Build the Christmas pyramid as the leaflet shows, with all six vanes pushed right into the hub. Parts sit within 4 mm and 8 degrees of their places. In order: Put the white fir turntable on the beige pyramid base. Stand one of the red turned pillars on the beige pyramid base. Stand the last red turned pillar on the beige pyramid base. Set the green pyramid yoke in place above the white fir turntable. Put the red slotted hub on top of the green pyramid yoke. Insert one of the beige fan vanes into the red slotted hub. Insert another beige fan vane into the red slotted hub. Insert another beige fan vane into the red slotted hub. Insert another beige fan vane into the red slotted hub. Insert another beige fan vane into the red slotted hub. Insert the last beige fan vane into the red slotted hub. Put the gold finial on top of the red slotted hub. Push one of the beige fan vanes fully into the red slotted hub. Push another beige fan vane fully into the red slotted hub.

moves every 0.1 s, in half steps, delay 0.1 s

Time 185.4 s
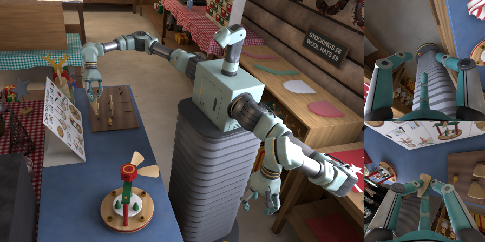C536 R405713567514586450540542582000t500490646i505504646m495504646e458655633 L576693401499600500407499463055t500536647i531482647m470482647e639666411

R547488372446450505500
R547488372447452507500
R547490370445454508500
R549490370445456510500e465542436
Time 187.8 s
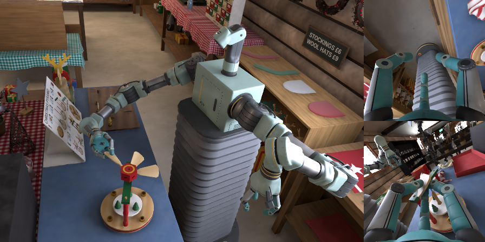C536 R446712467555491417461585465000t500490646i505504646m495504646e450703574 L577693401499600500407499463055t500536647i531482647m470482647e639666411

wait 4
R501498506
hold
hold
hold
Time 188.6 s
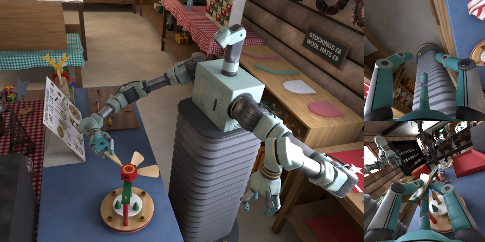C536 R446712467555491417461585465000t500490646i505504646m495504646e450703574 L577693401499600500407499463055t500536647i531482647m470482647e639666411

hold
R504496499500498500500
R505496495502496500500
R509496491
R511496490
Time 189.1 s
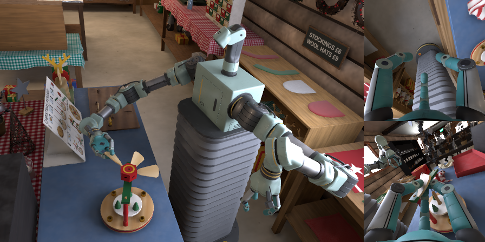C536 R446712466556492418461585465000t500490646i505504646m495504646e450703574 L577693401499600500407499463055t500536647i531482647m470482647e639666411

R511496490
R511496492
hold
R506498499
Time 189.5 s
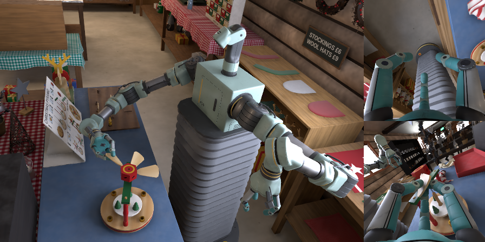C536 R447712465557492418461585465000t500490646i505504646m495504646e450702572 L577693401499600500407499463055t500536647i531482647m470482647e639666411

hold
hold
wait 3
R508496499
R511496494
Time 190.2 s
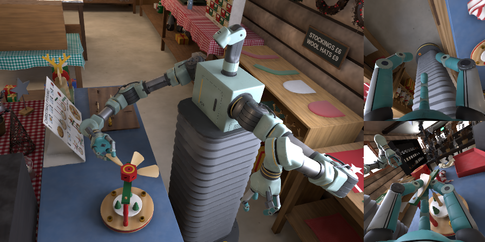C536 R448712464557492418461585465000t500490646i505504646m495504646e451703572 L577693401499600500407499463055t500536647i531482647m470482647e639666411

R515496490
R513498490
R509498495
hold
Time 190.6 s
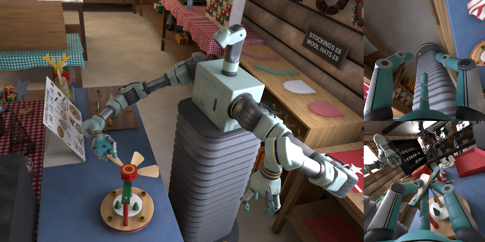C536 R449712463557492418461585465000t500490646i505504646m495504646e451703571 L577693401499600500407499463055t500536647i531482647m470482647e639666411

hold
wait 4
Rt500508496i491494494m510494494
Rt500499500i499500500m501500500
Rt500499500i501501500m499501500
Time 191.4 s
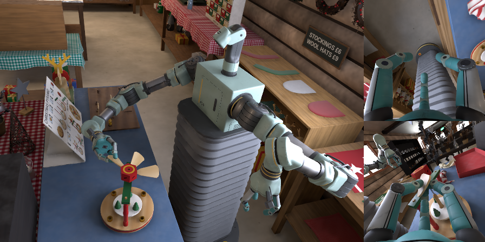C536 R450712462557492418461585465000t500490646i505504646m495505646e451703571 L577693401499600500407499463055t500536647i531482647m470482647e639666411

Rt500498500i502501500m498501500
Rt500497499i503502499m497501499
Rt500492500i508504500m492504500
Rt500492500i509504500m491504500
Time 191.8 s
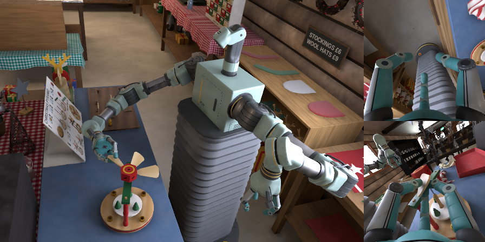C536 R450712462557492418461585465006t500486646i508506646m492506646e451703571 L577693401499600500407499463055t500536647i531482647m470482647e639666411

Rt500496501
Rt500499500
Rm498500501
R509498509502500500500
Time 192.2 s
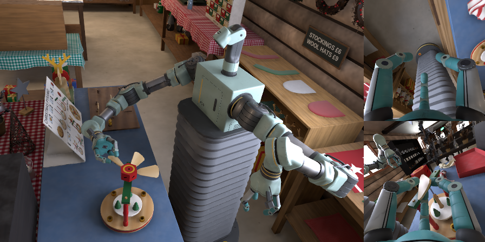C536 R450712462557492418461585465023t500480647i516510646m484510646e451703571 L577693401499600500407499463055t500536647i531482647m470482647e639666411

R521502521506500503500
R539504531511498505500
R557500537517498506500
R573498532522496501500
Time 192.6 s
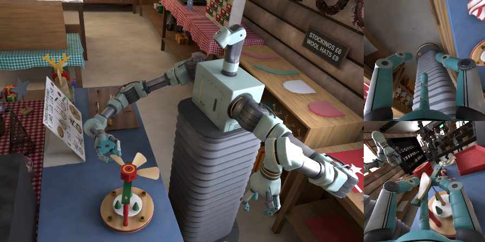C536 R453713465557496418460586468023t500480646i517510646m483510647e451703574 L577693401499600501407499463055t500536647i531482647m470482647e639666411

R582494523526494496500
R584494513531492488500e482464519
R585494500536490481500
R578496491539488474500
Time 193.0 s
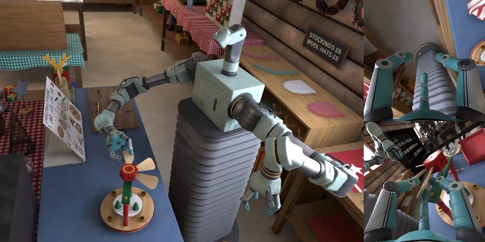C536 R465713468560506420463591479023t500480646i517510646m483510647e449700582 L577693401498600500407499463055t500536647i531482647m470482647e639666411

R570496482541486472500
R554492495533488473500
R537484523524492481500
R520476558514496488500
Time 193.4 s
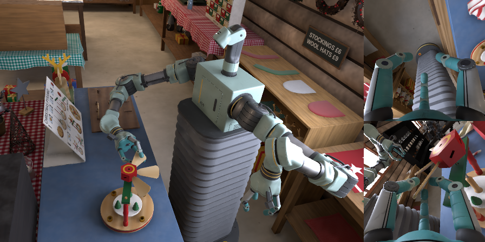C536 R476713465566512426478598496023t500480646i517510646m483510647e446694579 L577693401499600501407499463055t500536647i531482647m470482647e639666411

R510468585
R502470589
R500474577
R501482552
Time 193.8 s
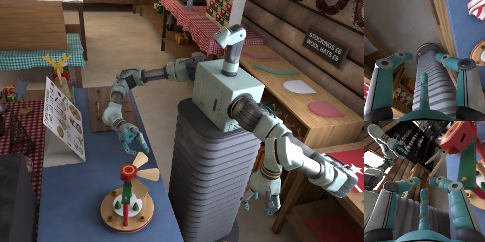C536 R478709477567513427482598501023t500480646i517510646m483510647e445690588 L577693401499600500407499463055t500536647i531482647m470482647e639666411

hold
hold
hold
hold
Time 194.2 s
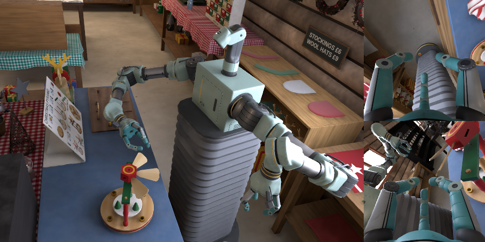C536 R478707481567513427482598501023t500480646i517510646m483510647e446689594 L577693401498600501407499463055t500536647i531482647m470482647e639666411

hold
hold
hold
hold
R497494523504500499500t500498500i503501500m498502499
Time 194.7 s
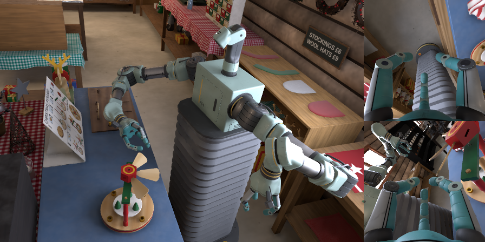C536 R478707482567513427482598501023t500480646i517510646m483510647e446689594 L577693401499600500407499463055t500536647i531482647m470482647e639666411

R490492548510502499500
R476494588525508494500t500498500m498501500e503446578
R464498618541514490500e508422602
R452502638555518486500
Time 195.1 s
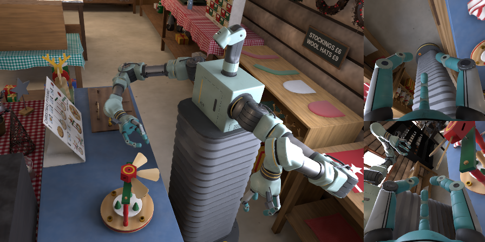C536 R476707489566517427483598508028t500478646i519511646m481511646e446686599 L577693401499600501407499463055t500536647i531482647m470482647e639666411

R445508643563520485500
R443512643567522485500
R440514639569524485500
R440516639569526487500
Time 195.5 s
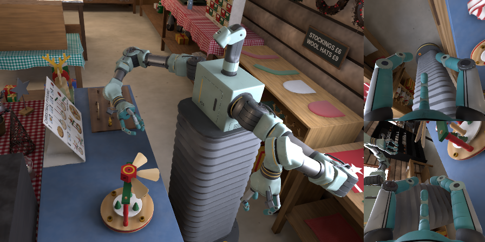C536 R467709511560536428494591541028t500478646i520511646m481511647e449672617 L577693401498600500407499463055t500536647i531482647m470482647e639666411

R438516640567528487500e539438575
R438516640567532489500e541446567
R438516640565536489500e543452561
R438518640563538491500
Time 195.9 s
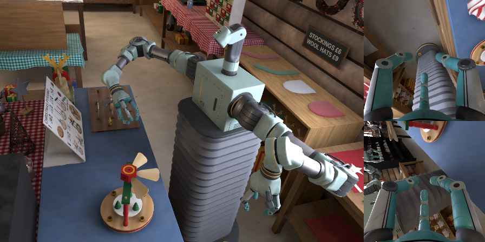C536 R457712533553556436509571570029t500478646i520511646m481511647e456662630 L576693401499600500407499463055t500536647i531482647m470482647e639666411

R438518638561542492500
R440516637562544494500
R440516635560546496500
R438518638558548498500
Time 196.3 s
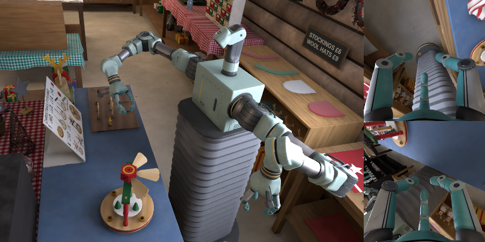C536 R448716554542573447530544584029t500478646i520511646m481511647e463657640 L576693401499600500407499463055t500536647i531482647m470482647e639666411

R438518638555550501500
R438518638553554503500
R438518638551554505500
R438518638549556507500
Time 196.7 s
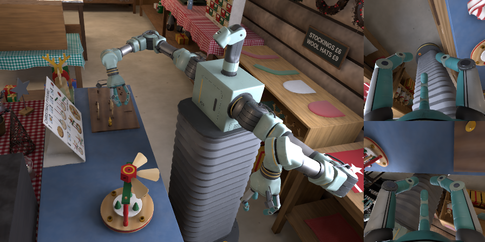C536 R438719576530587460554519582029t500478646i520511646m481511647e470657647 L576693401499600500407499463055t500536647i531482647m470482647e639666411

R438518638548558510500
R440520637544560512500
R440520635542560514500
R443524631540558515500
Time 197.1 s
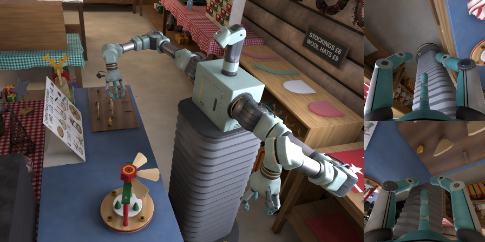C536 R428723598516596475577504564029t500478646i520511646m481511647e476659652 L576693402499600500407499463055t500536647i531482647m470482647e639666411

R444526625538556515500
R451536612534550513500
R457542597530544512500
R469546569523532509500
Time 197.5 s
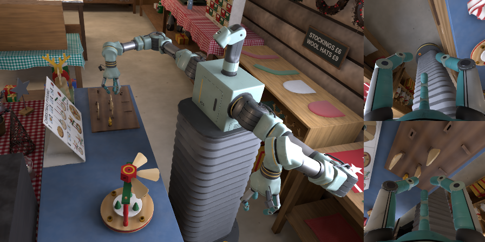C536 R419728617504600492592500538029t500478646i520511646m481511647e479661654 L576693402499600500407499463055t500536647i531482647m470482647e639666411

R480540543515520506500
R491528519
hold
hold
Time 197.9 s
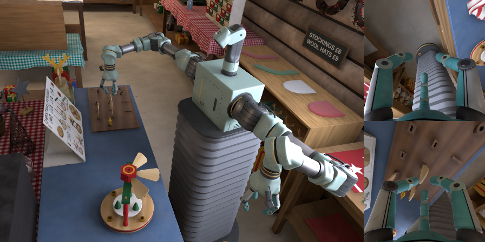C536 R416734625501600500596499527029t500478646i520511646m481511647e479662654 L576693402499600500407499463055t500536647i531482647m470482647e639666411

R502498502500500502500
hold
hold
hold
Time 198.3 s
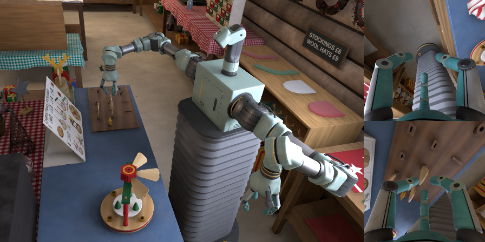C536 R416735625500600500596500527029t500478646i520511646m481511647e479662654 L576693402499600500407499463055t500536647i531482647m470482647e639666411

hold
hold
R504498497
hold
R504498497
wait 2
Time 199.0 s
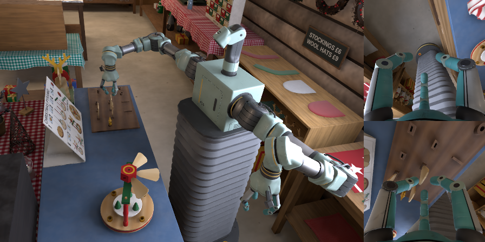C536 R416735625500600500596500527029t500478646i520511646m481511647e479662654 L576693402499600500407499463055t500536647i531482647m470482647e639666411

R502514500
R502532498500498500500
R502550500
R502556500
R502548500
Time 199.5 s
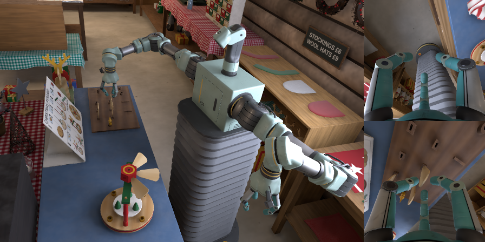C536 R416739624500600500596500528029t500478646i520511646m481511647e478662653 L576693402499600500407499463055t500536647i531482647m470482647e639666411

R502536500
R504520499500500500500
hold
hold
